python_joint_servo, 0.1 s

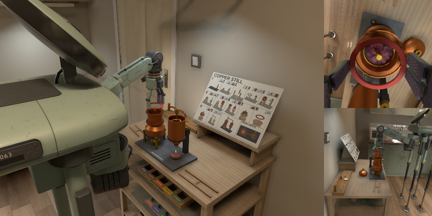R joints -75 108 76 65 -101 -110 80, 680 385 257, 0 -1 -100, 96 27 -1, 90. Torso joints 619. Base. Camera -3 -577 715, 56 74 -38, 80 -61 0
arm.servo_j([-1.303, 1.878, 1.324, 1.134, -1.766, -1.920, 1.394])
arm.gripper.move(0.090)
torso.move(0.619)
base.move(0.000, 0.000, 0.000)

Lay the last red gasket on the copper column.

arm.servo_j([-1.316, 1.844, 1.332, 1.166, -1.739, -1.891, 1.388])
arm.gripper.move(0.082)
